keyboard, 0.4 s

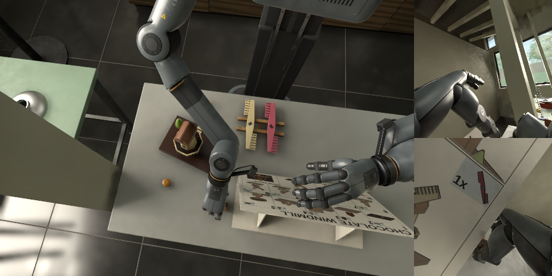R 15 923 72, 0 100 -4, -30 -4 -95, 25, tips 17 18 124, 26 75 125, 6 44 75, -13 40 66. L 201 597 107, -84 54 7, 50 71 50, 96, tips 17 13 122, 29 -106 123, 6 -107 125, -18 -107 121. Base. Camera 957, -2 95 31, 100 2 0

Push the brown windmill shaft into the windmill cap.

R> f6 x3 thumb 0 3 0 index 0 -3 1
